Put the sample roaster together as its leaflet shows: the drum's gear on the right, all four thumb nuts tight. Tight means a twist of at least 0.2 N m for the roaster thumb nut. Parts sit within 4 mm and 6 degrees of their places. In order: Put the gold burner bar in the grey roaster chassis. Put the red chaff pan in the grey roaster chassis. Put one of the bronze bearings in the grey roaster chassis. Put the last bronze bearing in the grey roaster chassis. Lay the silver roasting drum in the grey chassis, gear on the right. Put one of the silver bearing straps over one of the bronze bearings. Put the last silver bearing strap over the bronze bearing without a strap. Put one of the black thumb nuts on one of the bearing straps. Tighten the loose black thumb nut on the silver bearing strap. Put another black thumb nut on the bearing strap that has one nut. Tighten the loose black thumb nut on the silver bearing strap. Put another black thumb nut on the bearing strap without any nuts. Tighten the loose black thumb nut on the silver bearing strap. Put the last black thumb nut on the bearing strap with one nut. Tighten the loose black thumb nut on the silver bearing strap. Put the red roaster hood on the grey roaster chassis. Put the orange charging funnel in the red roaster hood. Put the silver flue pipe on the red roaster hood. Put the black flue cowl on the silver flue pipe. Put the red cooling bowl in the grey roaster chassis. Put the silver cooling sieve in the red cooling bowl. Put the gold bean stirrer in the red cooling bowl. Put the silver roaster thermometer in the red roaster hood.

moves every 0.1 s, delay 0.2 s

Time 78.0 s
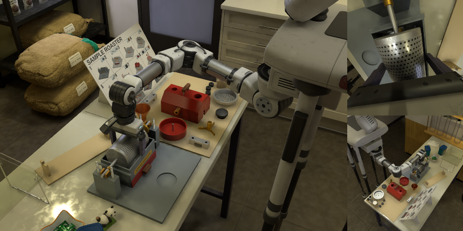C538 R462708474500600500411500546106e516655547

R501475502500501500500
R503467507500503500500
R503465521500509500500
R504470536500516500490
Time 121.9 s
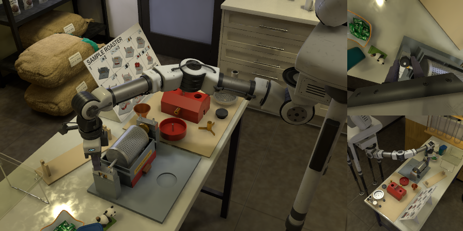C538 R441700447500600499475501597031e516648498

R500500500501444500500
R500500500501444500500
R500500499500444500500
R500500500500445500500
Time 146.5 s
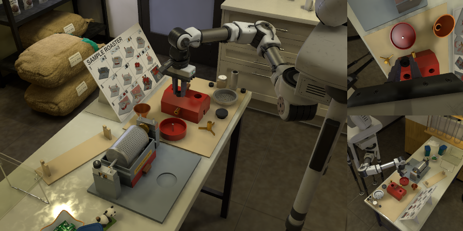C538 R506689528500600500413500549023e589646569

R470496448499467500500
R470497448500467500500
R469497447500467501500
R469497448500467501500
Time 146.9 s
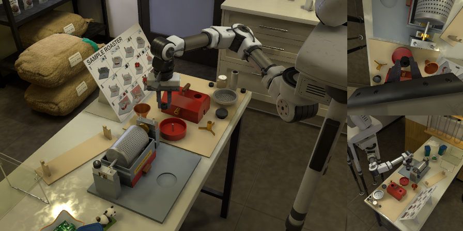C538 R492687505500600499400500499023e565645561

R469497448500467500500
R470496448500466500500
R471496447500466501500
R469498447500467501500
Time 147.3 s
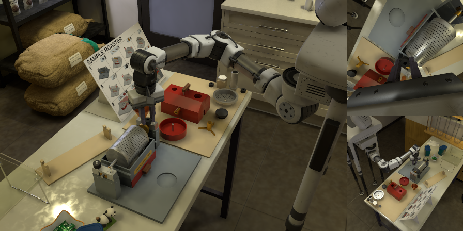C538 R478686482501600500413501450023e544645546

R467500447500467501500
R468501448500467501500
R470503450500468501500
R475507457500473501500
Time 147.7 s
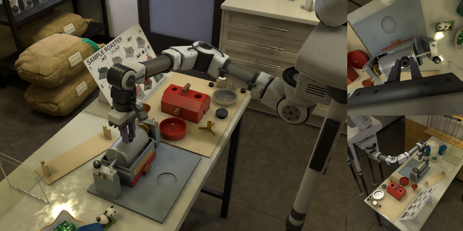C538 R464685459501600500449500414023e527646525

R480511468500479501500
R487513482499487501500
R494514493499494501500
R498512499
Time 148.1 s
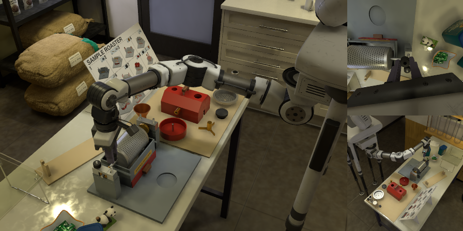C538 R454689442500600500484500401023e518648505

R499509500
R500505500
R500502500
R500500500
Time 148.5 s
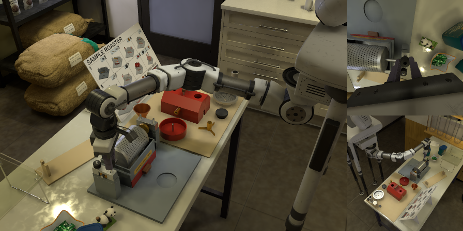C538 R453694441500600500487500401023e517650503

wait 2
R500500500
R500501500
R500503499
R500504499500498500500
R500503500500489500500
R500503500500479500500
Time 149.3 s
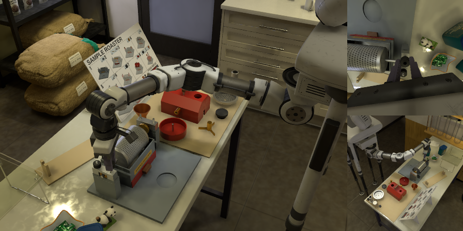C538 R453694441500600500487500401023e517651503

R500502500500473500500
R500502500500471500500
R500503500500470500500
R500503500500472500500
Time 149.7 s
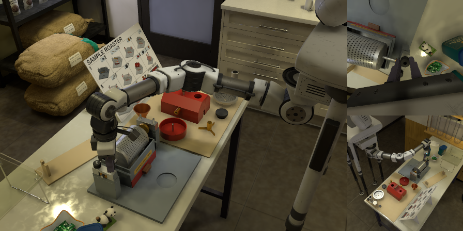C538 R453695440500600500514500401023e517652504

R500501500500483500500
hold
hold
R500503500500500500500
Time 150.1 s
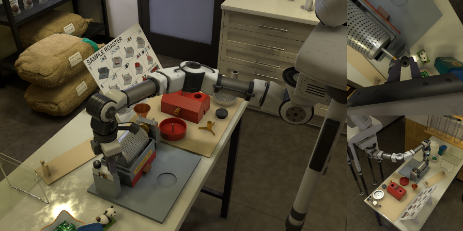C538 R453697440500600499550500413023e517653504

R500505500
R500506500
R500506500500504500500
R500504500500524500500
